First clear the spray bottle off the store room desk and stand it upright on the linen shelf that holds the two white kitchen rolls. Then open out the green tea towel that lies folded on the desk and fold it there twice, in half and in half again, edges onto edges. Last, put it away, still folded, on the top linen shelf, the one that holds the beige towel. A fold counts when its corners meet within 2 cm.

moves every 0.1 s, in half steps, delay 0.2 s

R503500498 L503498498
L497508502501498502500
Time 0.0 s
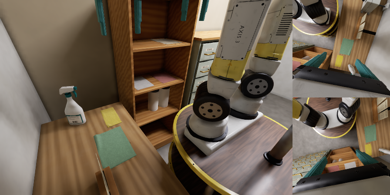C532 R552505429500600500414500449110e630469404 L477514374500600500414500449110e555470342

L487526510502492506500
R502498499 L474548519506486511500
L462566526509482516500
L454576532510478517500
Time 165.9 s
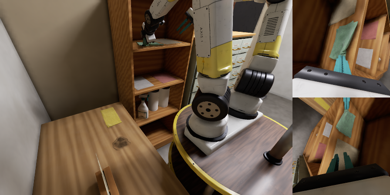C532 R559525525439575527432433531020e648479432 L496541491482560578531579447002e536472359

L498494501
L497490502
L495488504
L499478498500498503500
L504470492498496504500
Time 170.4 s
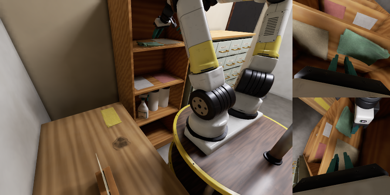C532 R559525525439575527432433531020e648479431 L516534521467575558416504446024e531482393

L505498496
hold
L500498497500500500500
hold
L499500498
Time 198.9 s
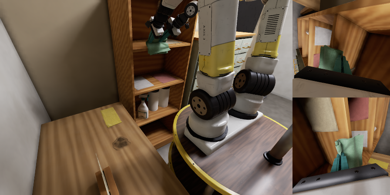C532 R520538504441567545536572440003e633476429 L502537494474570567465429561004e540472366

R478506541 L474506539
R482506536 L478506534
R485506531 L483506527
R488504524 L487504522
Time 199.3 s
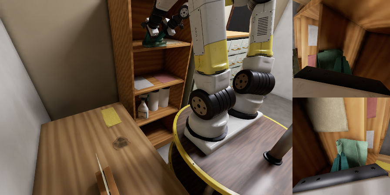C532 R514539514441567545536572440003e629480439 L496539504474570567465429561004e535474375

R492502516 L491502514
R496502508 L495500506
L497498500
L499498498
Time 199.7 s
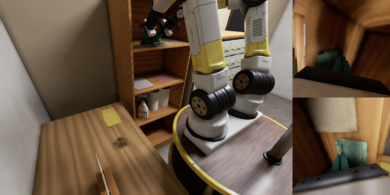C532 R511540519441567545536572440003e627482443 L493540509474569567465428560004e534476379

R502498499
hold
hold
Le509500508
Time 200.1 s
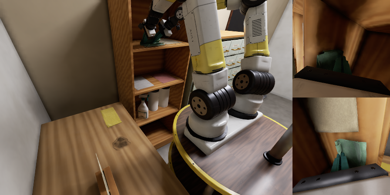C532 R511541519441567545535572440003e627483444 L493540509474569567465428560004e533476379

Le518498511
Le521498512
Le521498512
Le520498513
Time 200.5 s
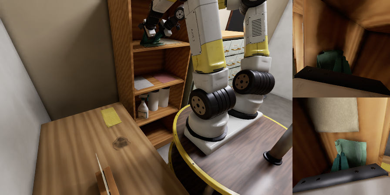C532 R511541520441567546535572440003e627483444 L493540509474569567465428560004e537475380

Le520500513
Le521500515
Le522500513
hold
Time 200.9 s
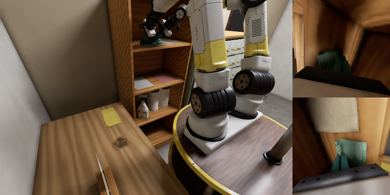C532 R511541519441567546535572440003e627483444 L493540509474569567465428560004e542475382

Re487494490
Re479488478
Re478488477
Re476490478
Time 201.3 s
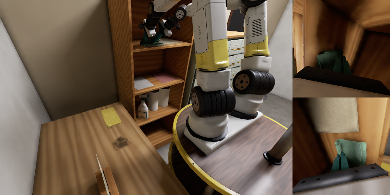C532 R511541520441567545535572440003e624481441 L493540509474569567465428560004e543475383

Re477492479
Re479492481
Re480494483
Re478494484
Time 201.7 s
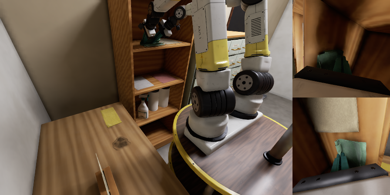C532 R511541519441567545535572440003e620478435 L493540509474569567465428560004e543475383

R503498498500500500514e479496485 L500498497501500502514
R503498498501500502500e487496490 L500498497502500503513
R503498498505500504500 L501498494505498504500
R503494498512500506500 L502494496512498506500
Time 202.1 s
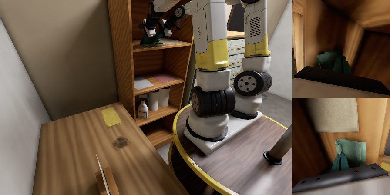C532 R511541519441567545535572440003e617477431 L493540510473569568466428560004e543475383

R500486497520500510500 L503486498518500511500
R502486493525500514500 L504486495523500515500
R503490488527500517500 L507490490527500517500
R505494484529500519500 L510492487530502517500
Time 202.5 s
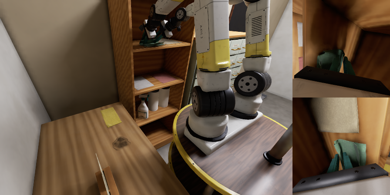C532 R511539519437557552531580449017e619475427 L493539509468559574470420552017e546473378

R507494482531500519500e478492464 L512494486531502519500e552498506
R509492486531500519500 L508494484530500517500e545500514
R513494490529502516500 L505492484529498519500e536504518
R509496488525502514500 L508494487526498515500e527506523
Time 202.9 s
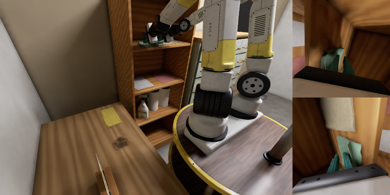C532 R512538516430535563519593469017e616473419 L495537506463536585482407532017e557472378

R507496490522500513500 L506494488522500513500e520508527
R504498492518500511500 L506496491518500511500e515508527
R502498493514500509500 L506498491513500508500e511508524
R502498496509500506500 L504498492509500506500e509506518
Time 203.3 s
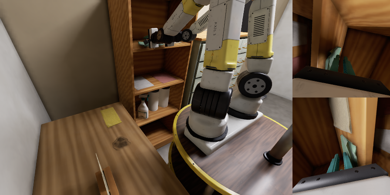C532 R514537515428515568508599486017e614473420 L496536504460516590493401514017e561473382

R503498498505500504500 L502496496505500504500
L500500497
hold
R500498497
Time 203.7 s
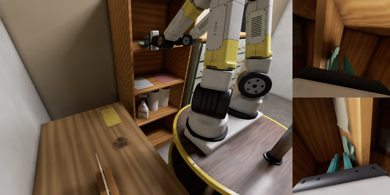C532 R514537514427509568505600492017e612474420 L496536503459509591496400508017e562474384

hold
hold
R500498497
hold
hold
R500498497
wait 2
R500496500496502495494 L502496499496500498494
R502494503491504492500 L503494500491498494500
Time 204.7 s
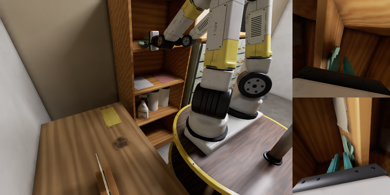C532 R514537514427508568504600492017e612474420 L496536503459509591496400509017e562474384

R504494505484506489500 L501492502483498490500
R503494510479508485500 L501490504478498487500
R502496513477510482500 L498492504476498488500
R501496514479510481496 L499494508476498488497
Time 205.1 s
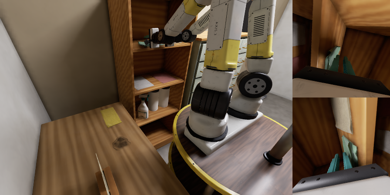C532 R514536516432522570512597481011e615473418 L496535504459523588489403520011e560472379

R499496516479508481500 L497494510477498485500
R499498518477508482497 L497494510477496485497
R497496520477508482500 L497494510475496486500
R494494519478508484500 L500496510476498488500
